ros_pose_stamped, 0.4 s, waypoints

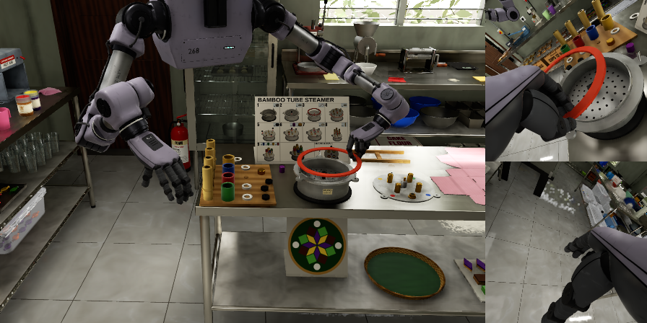R 481 -310 333, 0 0 -100, 82 57 0, 96, tips 15 -12 123, 26 105 124, 5 106 125, -16 106 122, -40 102 103. L 272 480 163, -2 -9 -100, 28 96 -9, 9, tips 14 -35 124, 21 -59 125, 5 -58 126, -12 -43 55, -28 -41 51. Base. Camera 1320 -565 806, -79 43 -43, 48 88 0
right_pose: {position: {x: 0.4807, y: -0.3101, z: 0.3327}, orientation: {x: -0.463, y: -0.886, z: -0.001, w: 0.001}}
right_gripper: {position: 0.0960}
right_thumb: {thumb_x: 0.0150, thumb_y: -0.0120, thumb_z: 0.1231}
right_index: {index_x: 0.0259, index_y: 0.1055, index_z: 0.1244}
right_middle: {middle_x: 0.0050, middle_y: 0.1062, middle_z: 0.1253}
right_ring: {ring_x: -0.0161, ring_y: 0.1062, ring_z: 0.1217}
right_little: {little_x: -0.0397, little_y: 0.1020, little_z: 0.1032}
left_pose: {position: {x: 0.2724, y: 0.4804, z: 0.1627}, orientation: {x: -0.141, y: -0.989, z: 0.047, w: 0.005}}
left_gripper: {position: 0.0088}
left_thumb: {thumb_x: 0.0144, thumb_y: -0.0347, thumb_z: 0.1239}
left_index: {index_x: 0.0215, index_y: -0.0587, index_z: 0.1248}
left_middle: {middle_x: 0.0050, middle_y: -0.0584, middle_z: 0.1259}
left_ring: {ring_x: -0.0118, ring_y: -0.0435, ring_z: 0.0553}
left_little: {little_x: -0.0278, little_y: -0.0405, little_z: 0.0506}
base: {forward: 0.0000, left: 0.0000, turn_left: 0.000}

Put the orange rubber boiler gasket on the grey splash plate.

right_pose: {position: {x: 0.4805, y: -0.3099, z: 0.3329}, orientation: {x: -0.463, y: -0.886, z: -0.001, w: 0.001}}
right_thumb: {thumb_x: 0.0150, thumb_y: -0.0119, thumb_z: 0.1231}
right_index: {index_x: 0.0259, index_y: 0.1054, index_z: 0.1244}
right_ring: {ring_x: -0.0161, ring_y: 0.1062, ring_z: 0.1218}
left_pose: {position: {x: 0.2445, y: 0.4954, z: 0.1550}, orientation: {x: -0.246, y: -0.968, z: 0.053, w: 0.011}}
left_gripper: {position: 0.0000}
left_thumb: {thumb_x: 0.0194, thumb_y: -0.0627, thumb_z: 0.1119}
left_index: {index_x: 0.0205, index_y: -0.0427, index_z: 0.1188}
left_middle: {middle_x: 0.0050, middle_y: -0.0433, middle_z: 0.1184}
left_ring: {ring_x: -0.0116, ring_y: -0.0435, ring_z: 0.0553}
left_little: {little_x: -0.0274, little_y: -0.0398, little_z: 0.0511}
base: {forward: -0.0002, left: 0.0001, turn_left: 0.000}
